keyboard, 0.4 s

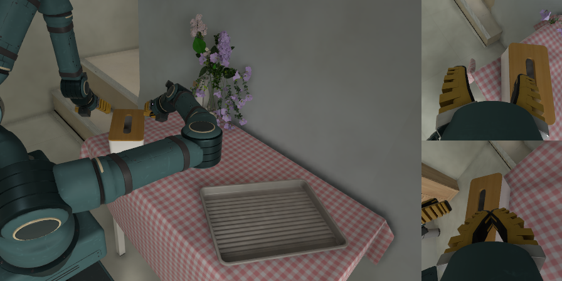R -161 616 1025, -57 66 49, 82 43 37, 0. L -371 622 1020, 3 77 64, 100 -6 3, 71. Camera 779, 6 57 82, 99 -11 0

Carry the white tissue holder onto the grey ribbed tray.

R> d6 r2 w17 i1 q6 j1 L> a9 s18 q5 l1 x2
